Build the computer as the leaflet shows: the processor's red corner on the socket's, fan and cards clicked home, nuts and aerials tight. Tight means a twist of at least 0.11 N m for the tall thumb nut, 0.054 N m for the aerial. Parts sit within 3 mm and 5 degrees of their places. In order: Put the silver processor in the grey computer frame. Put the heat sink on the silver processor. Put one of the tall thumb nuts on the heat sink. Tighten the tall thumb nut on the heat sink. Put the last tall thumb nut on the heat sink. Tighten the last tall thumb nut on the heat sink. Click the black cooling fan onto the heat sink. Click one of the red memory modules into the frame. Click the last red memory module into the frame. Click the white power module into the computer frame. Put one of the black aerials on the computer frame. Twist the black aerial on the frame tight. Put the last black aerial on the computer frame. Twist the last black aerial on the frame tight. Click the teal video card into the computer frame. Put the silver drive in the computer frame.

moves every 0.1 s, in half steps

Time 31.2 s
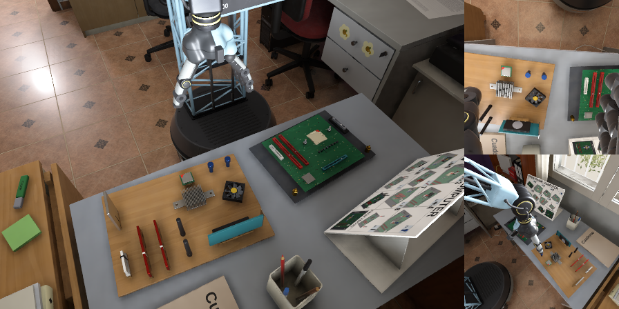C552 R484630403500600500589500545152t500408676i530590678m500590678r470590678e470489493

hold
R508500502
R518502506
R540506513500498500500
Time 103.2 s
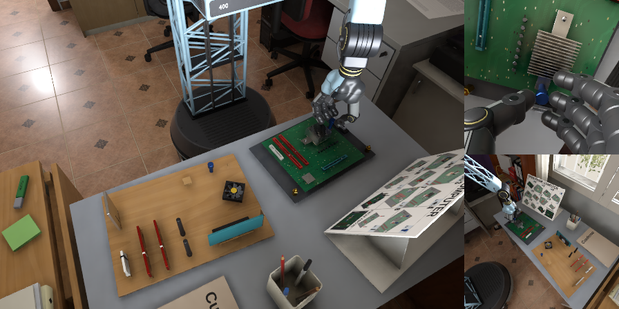C552 R577679425500600500428500570016t500480676i530523677m500520679r470511676e577524503

R500500500500416500500t500496500i500503500r500504500
R500500500500400500500i500501500
R500500500500396500500t500497500i500500501r500505501
R500500500500394500500m500500499r500507501
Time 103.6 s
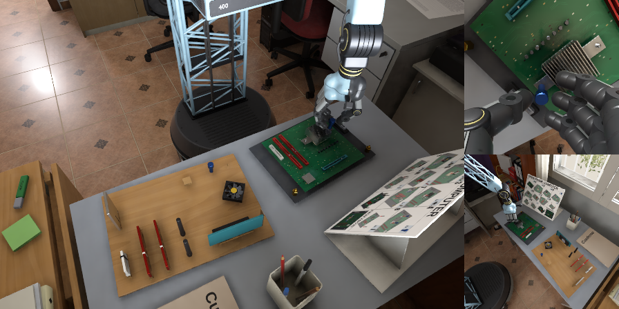C552 R576680425500600500402500518024t500476676i530526677m500524679r470515676e570520497

R500498500500392500500t500499500r500506501
R498498500500392500500i500499501r500504501
R500498500502394500500i500498501r500502501e457484469
R500500500502394500500
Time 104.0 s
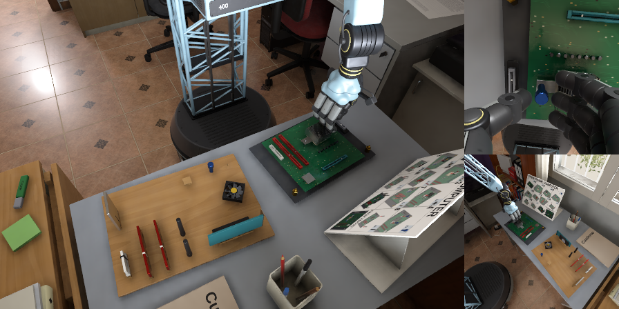C552 R576679425500600499417500444025t500475676i530526678m500523678r470522678e560516490

R500500500500394500500i500498500
R498498500500394498500
R498498500500394498500
R498500500502394500500
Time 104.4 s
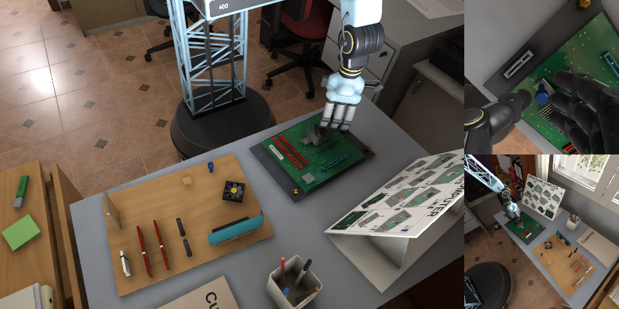C552 R576679425500600500478500403025t500475676i530524678m500523678r470522678e551513484

R500500500500394500500
R500498500500394500500
R500500500500392500500
R500500500502392500500
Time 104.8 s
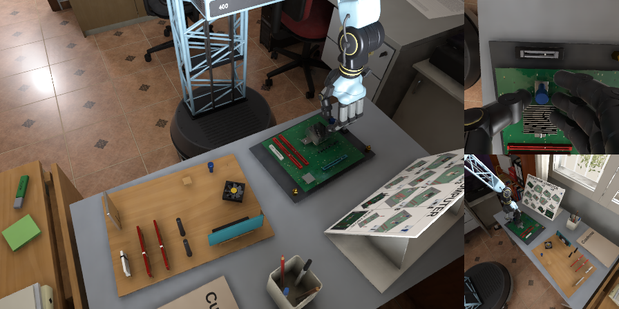C552 R576679425500600499559500420025t500475676i530524678m500523678r470522678e542512477

R500502500502394500500
R498500498500394500500
R500500500500394500500
R500498500500394500500
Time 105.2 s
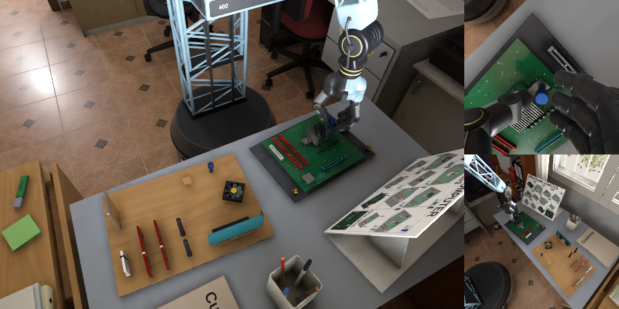C552 R576679425500600500599500483025t500475676i530524678m500523678r470522678e533513471

R500500500502394500500
R498500500502394500500
R500500500500394500500
R500500500500394498500
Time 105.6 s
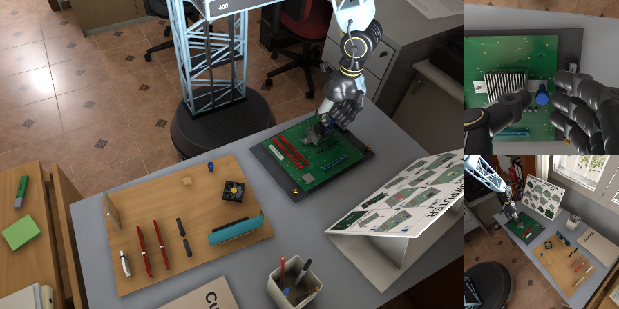C552 R576679425499600500588500547025t500475676i530524678m500523678r470522678e524515464

R500500500500394498500
R500500498500394500500e457516469
R500500500500394500500
R502500502500394500500
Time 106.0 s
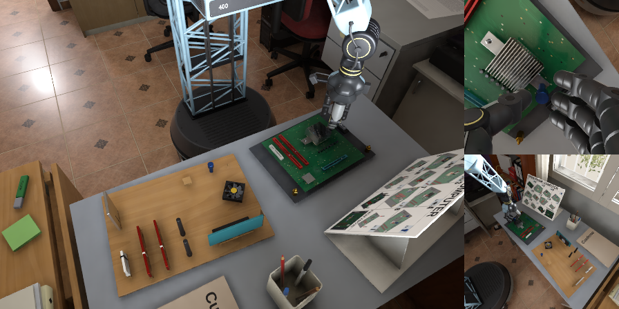C552 R577679425500600500531500595025t500475676i530524678m500523678r470522678e514518458

R498502500500394500500
R500502500500396500500
R502500500500404500500
R500500500500428500500
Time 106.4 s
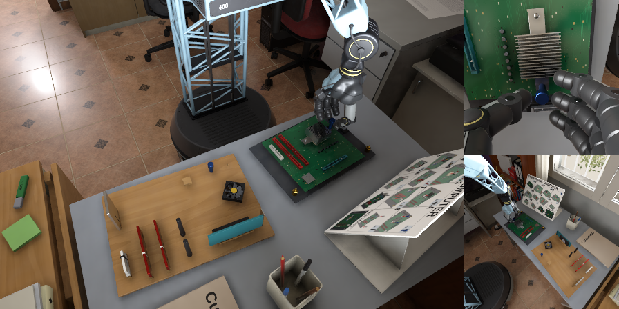C552 R577679425500600500451500587025t500475676i530524678m500523678r470522678e505523452

R498500500500452500500
R500500500500476500500
hold
hold
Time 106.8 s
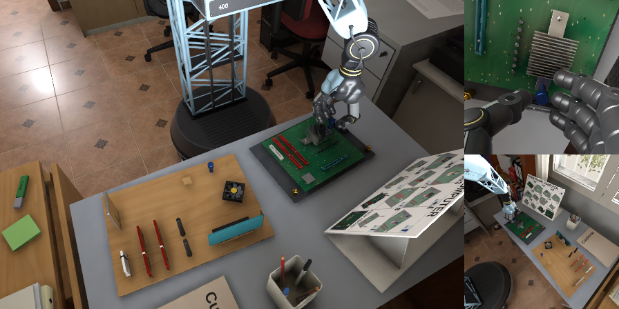C552 R577679425500600499433500574025t500475676i530524678m500523678r470522678e503525450

hold
R500502500t500504500i500496500m500497500r500497500
R500504500t500505500i500494500m500495500r500495500
Rt500505500i500494500r500495500
Rt500505500i500494500m500495500r500495500
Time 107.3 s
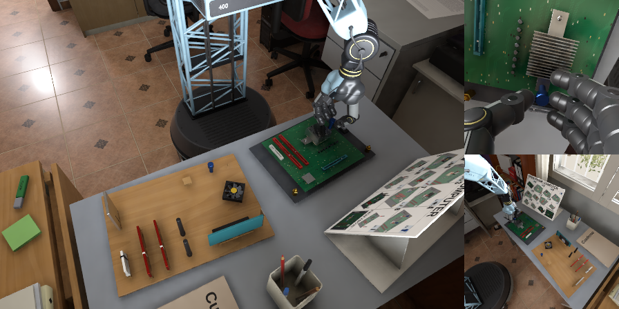C552 R577680425500600500433500574017t500479676i530519678m500520678r470518678e503525450

Rt500501500i500499500m500499500r500499500
Rt500503498i500499499m500499499r500499499
Rt500506497i500498498m500497498r500498498
Rt500508496i500496498m500495498r500497498
R500500500500502500500t500507497r500498499
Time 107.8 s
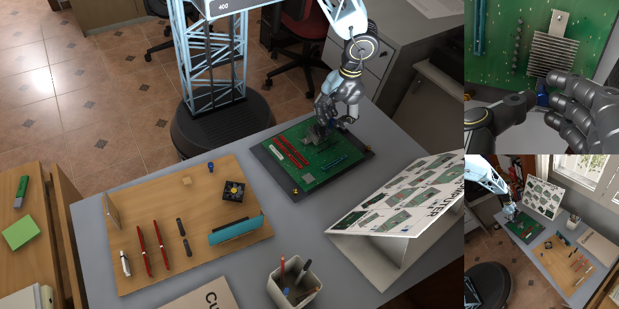C552 R577680425500600500433500574014t500482675i530515677m500519678r470515676e503525450

R498500502500510500500t500507498r500498500
R498500502500522500500
R498500502500544500500
R500500502500564500500m500494499
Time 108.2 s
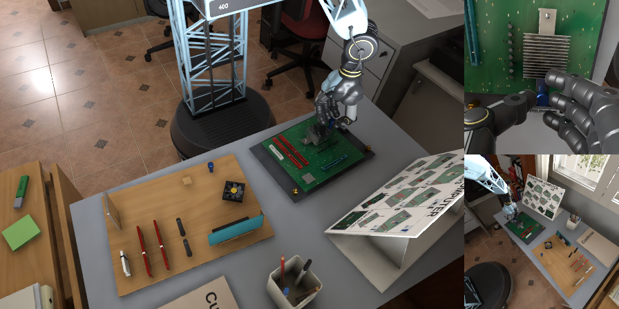C552 R577680425500600500451500587013t500482675i530513676m500519678r470513676e505524451

R500498502500576500500i500499500
R500498502500582500500
R500500502500584500500t500507497r500499500
R500500502500584500500i500499500
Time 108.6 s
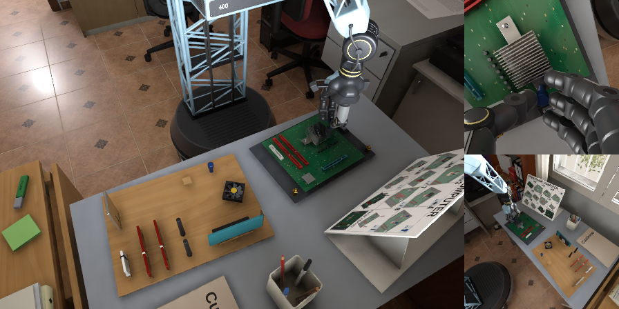C552 R577680425500600500506500600013t500482675i530512676m500519678r470513676e512520455

R500500502500582500500m500494498
R500500502500582500500
R502500502500582500500
R502500502500584500500
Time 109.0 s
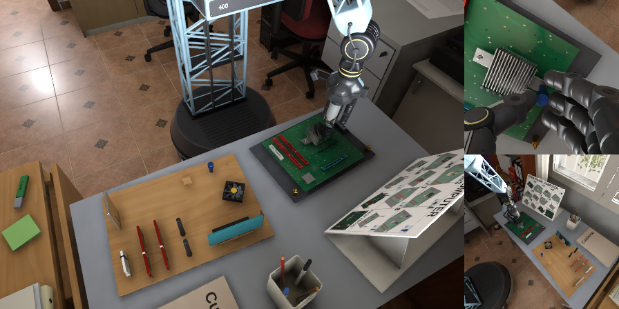C552 R576680425500600500560500580013t500482675i530511676m500519678r470512676e519517460

R502500502500584500500
R502500502500584500500t500508498m500494498
R502500502500582500500
R502500502500582500500
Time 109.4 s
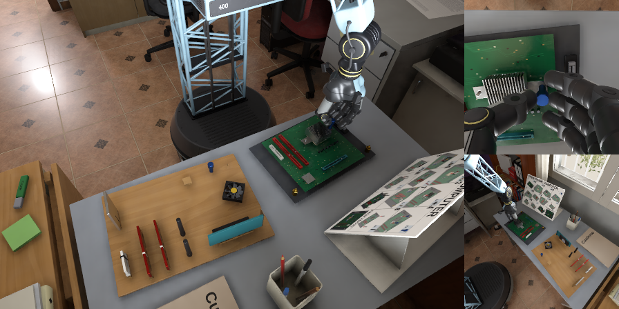C552 R576680425500600500594500533013t500482675i530511676m500518678r470512676e526515465

R502500500500582500500
R502500500500584500500
R502500500500584500500
R502500500500582500500m500493498
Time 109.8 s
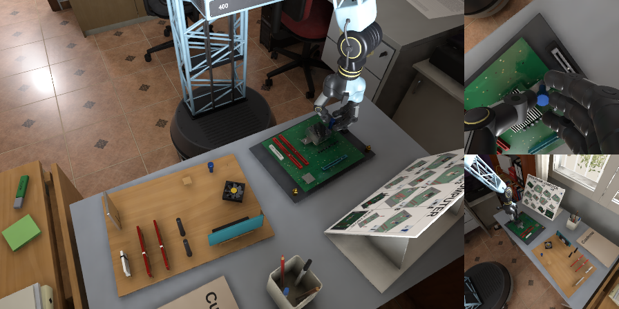C552 R576680425500600500597500475013t500482675i530511676m500519678r470512676e533513470

R502500500500582500500
R502500498500582500500
R502500498500584500500
R502500498500584502500t500507497
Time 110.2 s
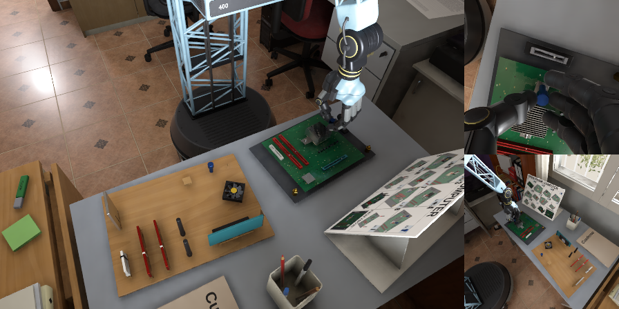C552 R576680426500600501567500426013t500482676i530511676m500519678r470512676e539513474

R502500498498584502500
R502500498498582500500
R502498498498582500500
R500500498500584500500
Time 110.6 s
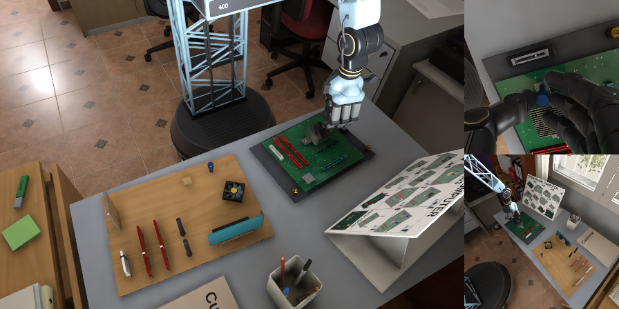C552 R576680426500600500515500401013t500482675i530511676m500518678r470512676e547513480

R500500498500584500500
R500500498500582500500
R500500498500582500500
R500500498500584500500
